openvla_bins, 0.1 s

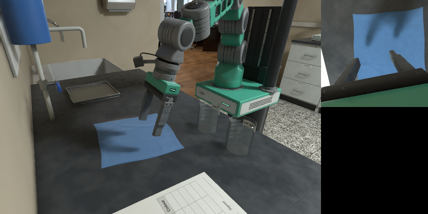R -32 50 596, -28 91 32, -49 -42 76, 82. Camera 375, 0 -90 -44

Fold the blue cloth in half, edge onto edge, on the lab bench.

128 134 117 128 135 132 108
